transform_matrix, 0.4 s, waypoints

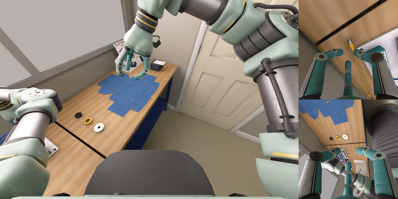R 440 79 379, -3 42 -91, -96 -26 -9, 45, tips 0 -30 146, 27 16 146, -26 15 147. L 407 674 67, 0 0 -100, -47 -88 0, 31, tips 0 23 147, 20 -11 147, -20 -12 146. Base. Head 0 46. Camera 107 3 577, 69 0 -72, 0 -100 0
right matrix: 0.271 -0.962 -0.030 0.440 -0.872 -0.259 0.415 0.079 -0.407 -0.086 -0.909 0.379; gripper: 0.045; thumb: 0.000 -0.030 0.146; index: 0.027 0.016 0.146; middle: -0.026 0.015 0.147
left matrix: 0.881 -0.472 -0.003 0.407 -0.472 -0.881 -0.003 0.674 -0.002 0.004 -1.000 0.067; gripper: 0.031; thumb: 0.000 0.023 0.147; index: 0.020 -0.011 0.147; middle: -0.020 -0.012 0.146
base: 0.000 0.000 0.000
head: 0.001 0.800

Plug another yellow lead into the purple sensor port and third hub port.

right matrix: 0.268 -0.963 -0.026 0.440 -0.874 -0.255 0.415 0.078 -0.406 -0.088 -0.910 0.379; gripper: 0.044
left matrix: 0.873 -0.487 0.004 0.411 -0.487 -0.873 -0.003 0.672 0.005 0.001 -1.000 0.061; gripper: 0.037; thumb: 0.000 0.028 0.147; index: 0.024 -0.014 0.147; middle: -0.024 -0.014 0.146
base: 0.000 0.000 -0.001
